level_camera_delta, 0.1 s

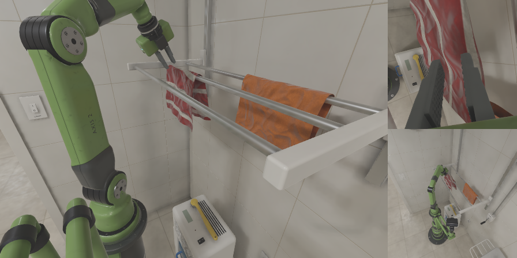R -87 90 688, 32 80 51, 74 -55 39, 23. Camera 1416, 0 46 89, 100 0 0

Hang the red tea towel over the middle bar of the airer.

R487457494500500500537
